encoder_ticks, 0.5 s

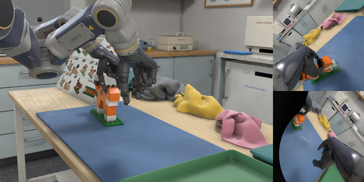R joints -48 68 74 124 -38 -116 -82, 415 -183 159, 0 0 -100, 87 50 0, 24, tips 15 20 124, 15 74 125, 6 44 74, -10 40 66, -21 39 60. L joints 33 73 -82 112 42 -87 65, 477 67 133, 1 -1 -100, -99 12 -1, 15, tips 15 -26 125, 15 -67 126, 7 -45 62, -10 -43 56, -22 -42 51. Torso joints 536. Base. Camera 44 -829 338, 50 84 -22, 86 -51 2
1500,2818,2893,3461,1621,731,1114,24,15,20,124,15,74,125,6,44,74,-10,40,66,-21,39,60,2429,2882,1113,3318,2531,1053,2790,15,15,-26,125,15,-67,126,7,-45,62,-10,-43,56,-22,-42,51,536,0,0,2048

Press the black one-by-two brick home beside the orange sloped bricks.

1500,2818,2893,3460,1620,731,1114,24,15,20,124,15,74,125,6,44,73,-10,40,66,-21,39,60,2429,2876,1106,3316,2524,1057,2790,1,17,-39,122,17,-55,123,7,-45,62,-10,-44,55,-22,-42,51,535,0,0,2048
